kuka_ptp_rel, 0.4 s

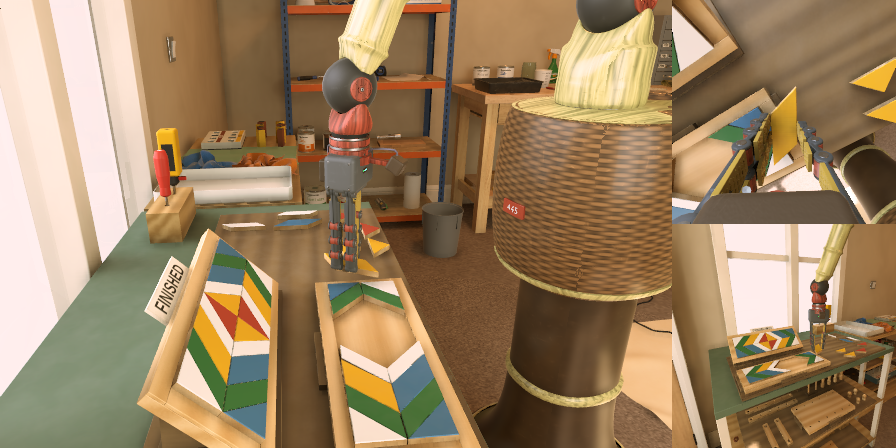R joints -3 26 43 88 -2 23 47, 557 27 83, 0 -1 -100, -67 -74 1, 34. Torso joints 373. Base. Camera 837 759 445, -31 -88 -37, -94 34 -1

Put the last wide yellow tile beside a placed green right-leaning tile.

PTP_REL {A1 -9.04, A2 0.50, A3 -0.15, A4 -0.46, A5 -0.17, A6 0.02, A7 19.64}
GRIP(26.5)
